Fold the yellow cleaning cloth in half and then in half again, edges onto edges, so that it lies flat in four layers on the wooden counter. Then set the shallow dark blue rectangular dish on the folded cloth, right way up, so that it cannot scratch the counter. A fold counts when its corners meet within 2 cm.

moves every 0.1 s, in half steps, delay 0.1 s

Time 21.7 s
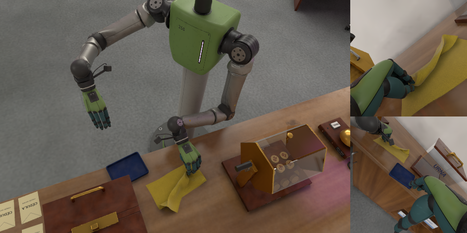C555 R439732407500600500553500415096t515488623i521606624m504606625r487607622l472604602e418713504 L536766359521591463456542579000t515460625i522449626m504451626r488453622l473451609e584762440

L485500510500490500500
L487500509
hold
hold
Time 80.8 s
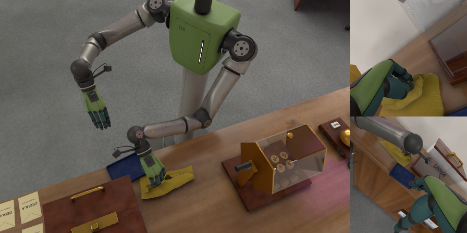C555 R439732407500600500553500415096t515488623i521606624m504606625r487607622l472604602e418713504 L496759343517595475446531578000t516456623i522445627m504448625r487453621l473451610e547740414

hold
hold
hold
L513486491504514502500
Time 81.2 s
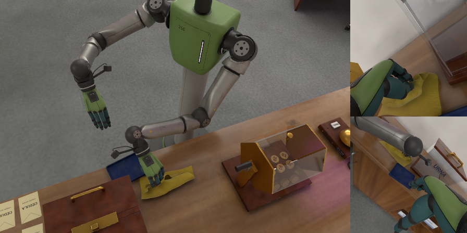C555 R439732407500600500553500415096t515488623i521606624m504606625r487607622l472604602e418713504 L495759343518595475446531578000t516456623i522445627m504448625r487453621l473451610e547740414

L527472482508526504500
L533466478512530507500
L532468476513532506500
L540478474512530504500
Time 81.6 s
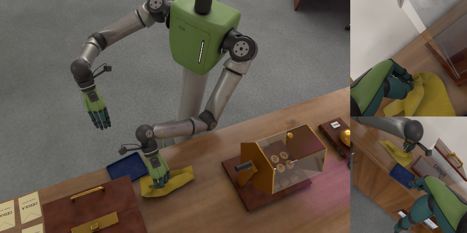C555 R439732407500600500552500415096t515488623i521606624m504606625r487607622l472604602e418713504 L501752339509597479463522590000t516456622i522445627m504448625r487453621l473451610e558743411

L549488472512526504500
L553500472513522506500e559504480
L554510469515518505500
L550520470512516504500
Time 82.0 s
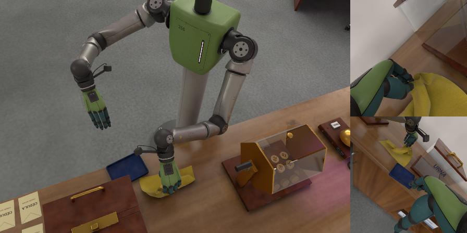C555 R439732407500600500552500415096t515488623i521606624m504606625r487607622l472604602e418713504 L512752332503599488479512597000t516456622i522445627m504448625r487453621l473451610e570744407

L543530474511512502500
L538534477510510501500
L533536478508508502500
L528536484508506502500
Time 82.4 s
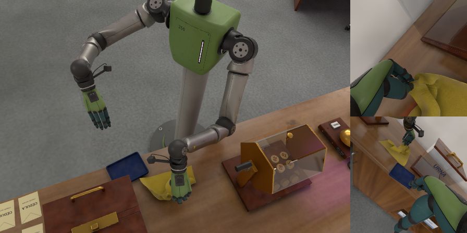C555 R439732407500600500552500415096t515488623i521606624m504606625r487607622l472604602e418713504 L521759327501600495487505599000t516456622i522445627m504448625r487453621l473451610e577745407

L521532488506506501500
L517528489504506499500
L513526491504504499500
L507516496
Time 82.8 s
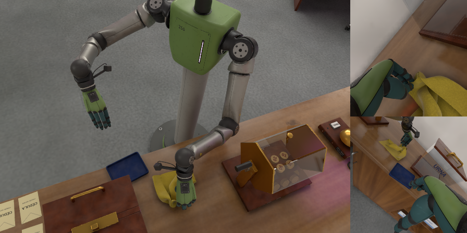C555 R439732407500600500552500415096t515488623i521606624m504606625r487607622l472604602e418713504 L525766325500600500491500600000t516456622i522445627m504448625r487453621l473451610e581745407

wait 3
L500500500
hold
hold
Le489506509
L500500500500502500500e474512519
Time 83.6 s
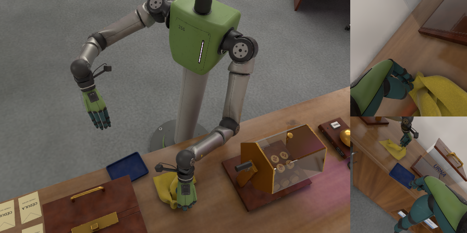C555 R439732407500600500553500415096t515488623i521606624m504606625r487607622l472604602e418713504 L525766325500600500491500600000t516456622i522445627m504448625r487453621l473451610e580746408

Le471512522
L500500500500500500500
hold
hold
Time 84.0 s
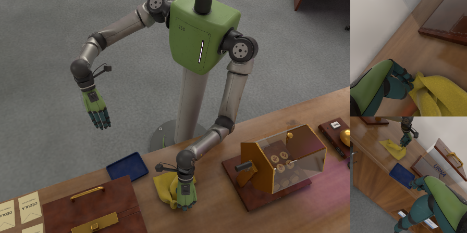C555 R439732407500600500553500415096t515488623i521606624m504606625r487607622l472604602e418713504 L525766325500600500492500600000t516456622i522445627m504448625r487453621l473451610e576748410

L498474511493500500500
L497448521486500500500
L499438527482500498500
L498436526482500498500
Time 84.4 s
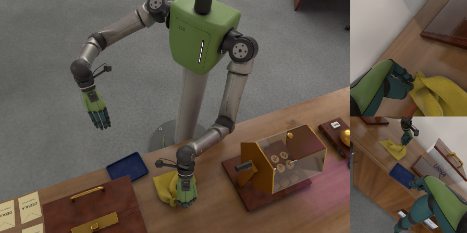C555 R439732407500600500553500415096t515488623i521606624m504606625r487607622l472604602e418713504 L525759328500600492492508599000t516456622i522445627m504448625r487453621l473451610e577749412

L498434526482498498500
L499434524482498498500
L499432524480500499500
L501426523477502498500
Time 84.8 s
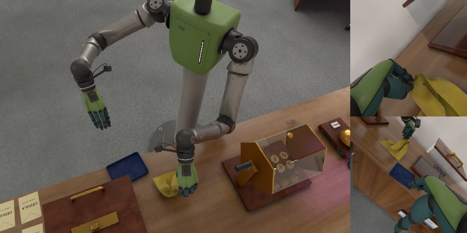C555 R439732407500600500553500415096t515488623i521606624m504606625r487607622l472604602e418713504 L525744333502598478491522597000t516456622i522445627m504448625r487453621l473451610e578749413

L502422525474502498500
L504418524470502498500
L504416521470502498500e514492486
L506416520470502498500
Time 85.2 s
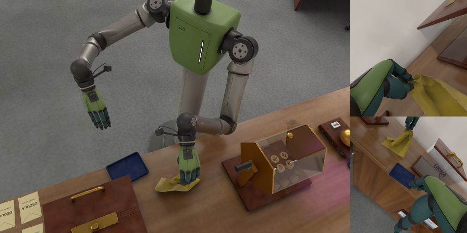C555 R439732407500600500553500415096t515488623i521606624m504606625r487607622l472604602e418713504 L526726337503591458493542590000t516456622i522445627m504448625r487453621l473451610e580748411

L506418520470502498500
L504418521469502497500
L502430518474502498500
L504446514480502499500
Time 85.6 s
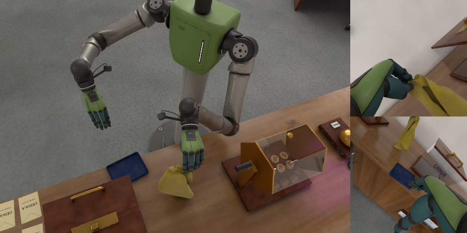C555 R439732407500600500553500415096t515488623i521606624m504606625r487607622l472604602e418713504 L527708341504579439495562579000t516456623i522445627m504448625r487453621l473451610e581746407

L503468508
L501490502497500499500e504494492
hold
hold
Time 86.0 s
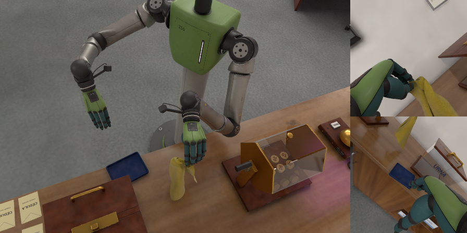C555 R439732407500600500553500415096t515488623i521606624m504606625r487607622l472604602e418713504 L527702343504574433495567574000t516456623i522445627m504448625r487453621l473451610e582745406

hold
hold
hold
hold
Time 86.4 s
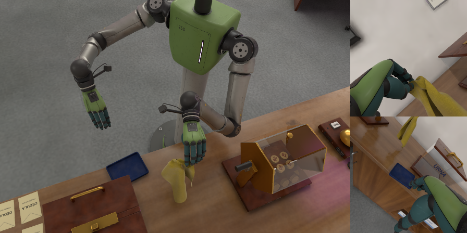C555 R439732407500600500553500415096t515488623i521606624m504606625r487607622l472604602e418713504 L527702343504575434495567574000t516456623i522445627m504448625r487453621l473451610e582745406

hold
hold
hold
hold
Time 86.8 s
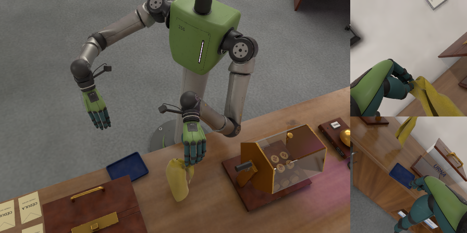C555 R439732407500600500553500415096t515488623i521606624m504606625r487607622l472604602e418713504 L527702343504575434495567574000t516456623i522445627m504448625r487453621l473451610e582745406

hold
hold
hold
hold
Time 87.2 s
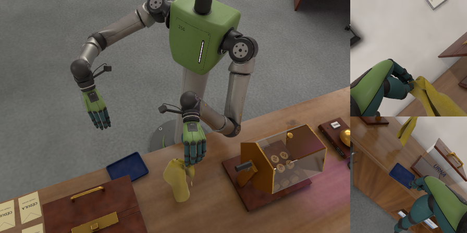C555 R439732407500600500553500415096t515488623i521606624m504606625r487607622l472604602e418713504 L527702343504575434495567574000t516456623i522445627m504448625r487453621l473451610e582745406

hold
hold
hold
hold
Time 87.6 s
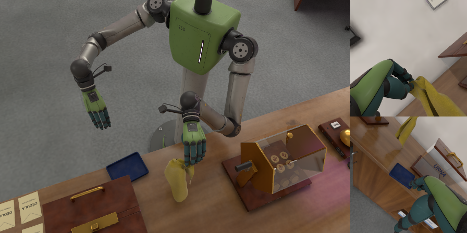C555 R439732407500600500553500415096t515488623i521606624m504606625r487607622l472604602e418713504 L527702343504575434495567574000t516456623i522445627m504448625r487453621l473451610e582745406

hold
hold
hold
hold
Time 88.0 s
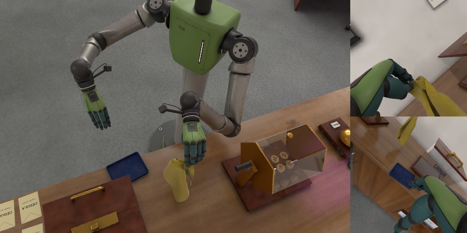C555 R439732407500600500553500415096t515488623i521606624m504606625r487607622l472604602e418713504 L527702343504575434495567574000t516456623i522445627m504448625r487453621l473451610e582745406

hold
hold
hold
hold
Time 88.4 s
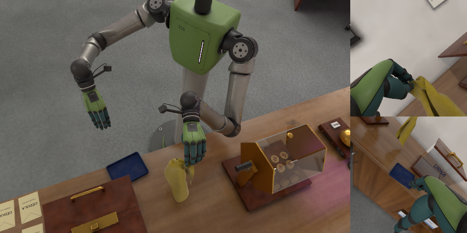C555 R439732407500600500553500415096t515488623i521606624m504606625r487607622l472604602e418713504 L527702343504575434495567574000t516456623i522445627m504448625r487453621l473451610e582745406

hold
hold
hold
hold
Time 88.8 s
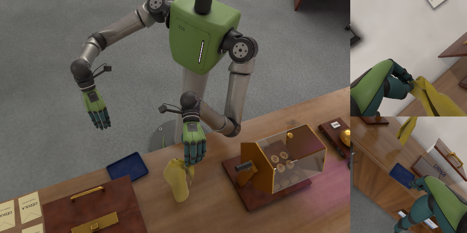C555 R439732407500600500553500415096t515488623i521606624m504606625r487607622l472604602e418713504 L527702343504575434495567574000t516456623i522445627m504448625r487453621l473451610e582745406

hold
hold
hold
hold
hold
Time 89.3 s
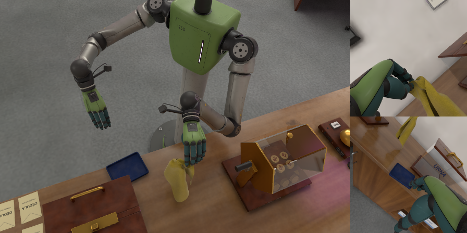C555 R439732407500600500553500415096t515488623i521606624m504606625r487607622l472604602e418713504 L527702343504575434495567574000t516456623i522445627m504448625r487453621l473451610e582745406

hold
hold
hold
L498498494498494501500
L498494487498484501500e467498500
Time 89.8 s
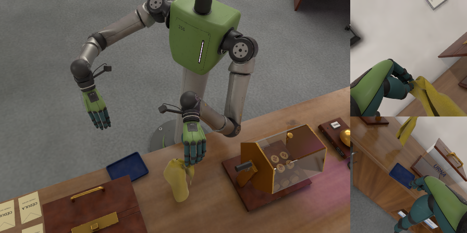C555 R439732407500600500553500415096t515488623i521606624m504606625r487607622l472604602e418713504 L527702342505574433494567574000t516456623i522445627m504448625r487453621l473451610e581745406

L496492479498472501500e440496504
L493488478498464501500e421490507
L487484487499460498500e412484508
L481480496498458497500e408478510
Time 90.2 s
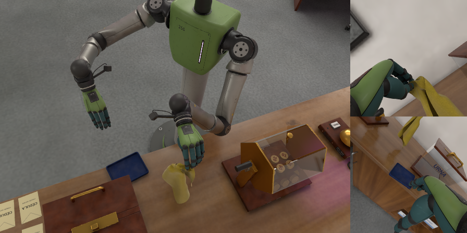C555 R439732407500600500553500415096t515488623i521606624m504606625r487607622l472604602e418713504 L526699338521574436475567570000t516456623i522445627m504448625r487453621l473451610e565743407

L476478507496462498500e412476512
L474476512496468498500e425476514
L480480513498478497500e449480510
L488488508498490497500e474490505
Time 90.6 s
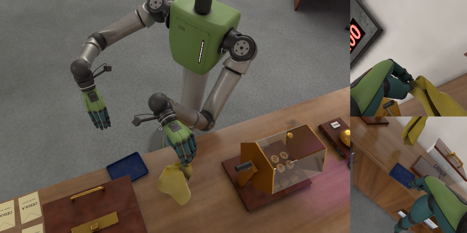C555 R439732407500600500553500415096t515488623i521606624m504606625r487607622l472604602e418713504 L522695340537573442461569561000t516456623i522445627m504448625r487453621l473451610e549737409

hold
hold
hold
hold
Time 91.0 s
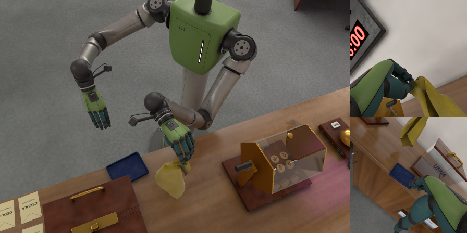C555 R439732407500600500553500415096t515488623i521606624m504606625r487607622l472604602e418713504 L521694341538572442461569560000t516456623i522445627m504448625r487453621l473451610e548737410

hold
hold
L500500500500498500500
hold
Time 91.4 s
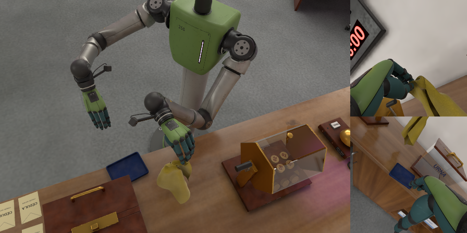C555 R439732407500600500553500415096t515488623i521606624m504606625r487607622l472604602e418713504 L522694341538572442460569560000t516456623i522445627m504448625r487453621l473451610e548737410

hold
hold
hold
hold
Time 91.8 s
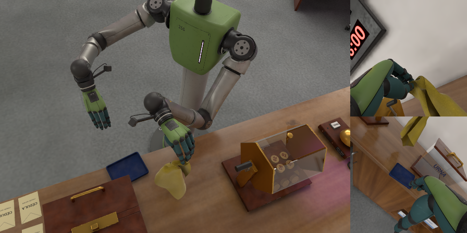C555 R439732407500600500553500415096t515488623i521606624m504606625r487607622l472604602e418713504 L522694341539572442460569560000t516456623i522445627m504448625r487453621l473451610e548737410

hold
hold
hold
hold
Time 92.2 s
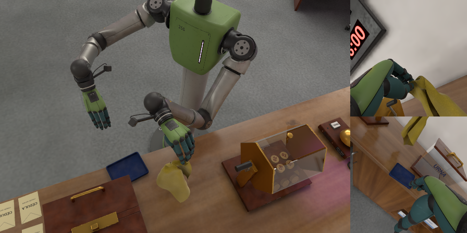C555 R439732407500600500553500415096t515488623i521606624m504606625r487607622l472604602e418713504 L522694341539572442460569560000t516456623i522445627m504448625r487453621l473451610e548737410

hold
hold
hold
hold
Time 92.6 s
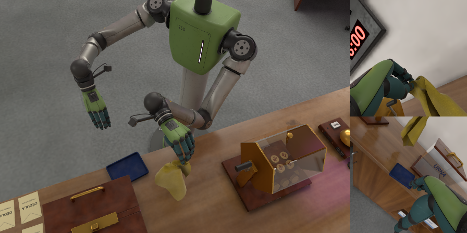C555 R439732407500600500553500415096t515488623i521606624m504606625r487607622l472604602e418713504 L522694341539572442460569560000t516456623i522445627m504448625r487453621l473451610e548737410

hold
hold
hold
hold
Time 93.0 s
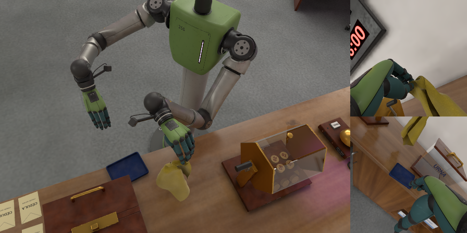C555 R439732407500600500553500415096t515488623i521606624m504606625r487607622l472604602e418713504 L522694341539572442460569560000t516456623i522445627m504448625r487453621l473451610e548737410

hold
hold
hold
hold
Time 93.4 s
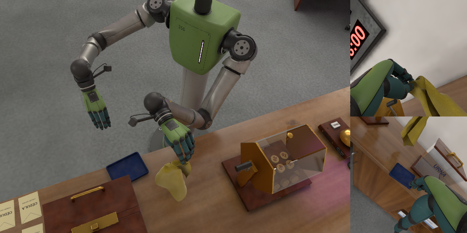C555 R439732407500600500553500415096t515488623i521606624m504606625r487607622l472604602e418713504 L522694341539572442460569560000t516456623i522445627m504448625r487453621l473451610e548737410

hold
hold
hold
hold
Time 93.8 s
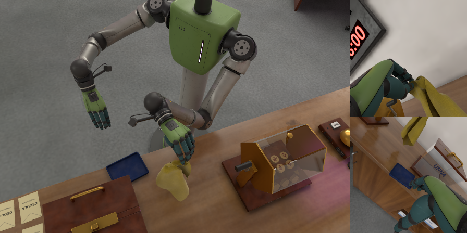C555 R439732407500600500553500415096t515488623i521606624m504606625r487607622l472604602e418713504 L522694341539572442460569560000t516456623i522445627m504448625r487453621l473451610e548737410

hold
hold
hold
hold
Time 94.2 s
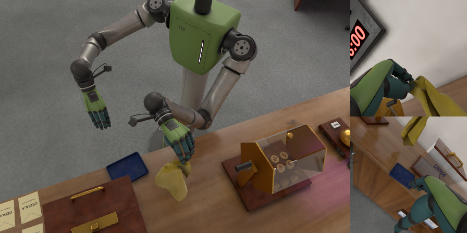C555 R439732407500600500553500415096t515488623i521606624m504606625r487607622l472604602e418713504 L522694341539572442460569560000t516456623i522445627m504448625r487453621l473451610e548737410

hold
hold
hold
hold
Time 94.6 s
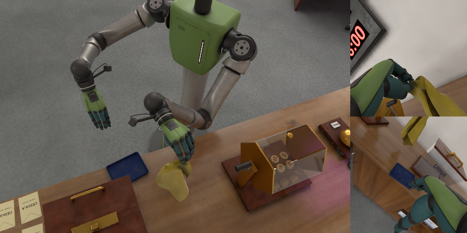C555 R439732407500600500553500415096t515488623i521606624m504606625r487607622l472604602e418713504 L522694341539572442460569560000t516456623i522445627m504448625r487453621l473451610e548737410

hold
hold
hold
hold
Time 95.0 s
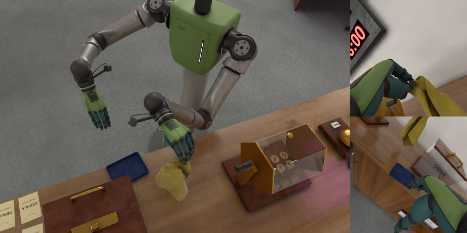C555 R439732407500600500553500415096t515488623i521606624m504606625r487607622l472604602e418713504 L522694341539572442460569560000t516456623i522445627m504448625r487453621l473451610e548737410

hold
hold
hold
hold
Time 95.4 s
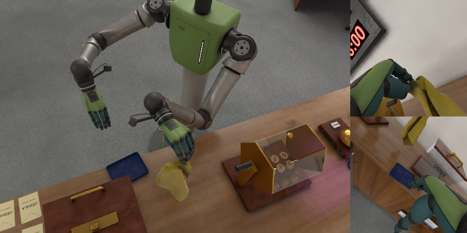C555 R439732407500600500553500415096t515488623i521606624m504606625r487607622l472604602e418713504 L522694341539572442460569560000t516456623i522445627m504448625r487453621l473451610e548737410

hold
hold
hold
hold
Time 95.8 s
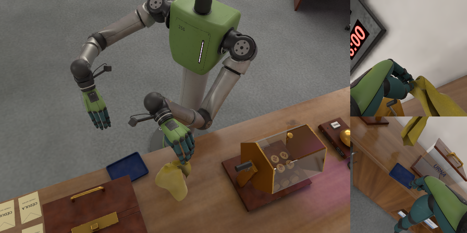C555 R439732407500600500553500415096t515488623i521606624m504606625r487607622l472604602e418713504 L522694341539572442460569560000t516456623i522445627m504448625r487453621l473451610e548737410

hold
hold
hold
hold
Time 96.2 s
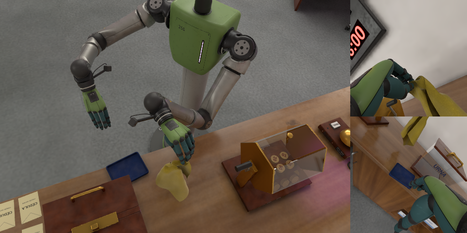C555 R439732407500600500553500415096t515488623i521606624m504606625r487607622l472604602e418713504 L522694341539572442460569560000t516456623i522445627m504448625r487453621l473451610e548737410

hold
hold
hold
hold
hold
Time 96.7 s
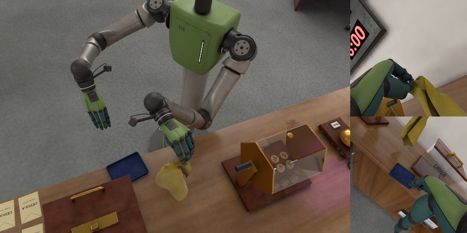C555 R439732407500600500553500415096t515488623i521606624m504606625r487607622l472604602e418713504 L522694341539572442460569560000t516456623i522445627m504448625r487453621l473451610e548737410

hold
hold
hold
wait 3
L498498501500502500500
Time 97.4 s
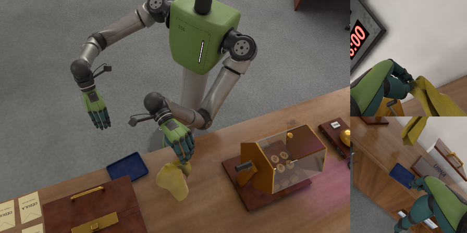C555 R439732407500600500553500415096t515488623i521606624m504606625r487607622l472604602e418713504 L522694341539572442460569560000t516456623i522445627m504448625r487453621l473451610e548737410

L496492501502504499500
L487482499502508496500e499486484
L479468497506514494500e500474471
L473456499508520490500t505464477e497464463
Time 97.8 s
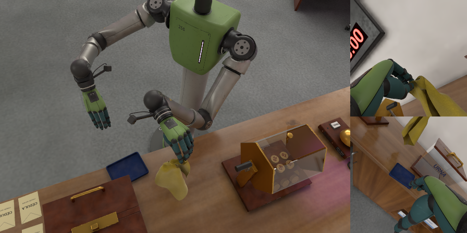C555 R439732407500600500553500415096t515488623i521606624m504606625r487607622l472604602e418713504 L519690340537572441466569564000t516456623i522445627m504448625r487453621l473451610e548734407

L465446502508524487500e499456458
L460442505509530485500e500448452
L457440507511534481500e503440450
L454440511512536478500e505432449
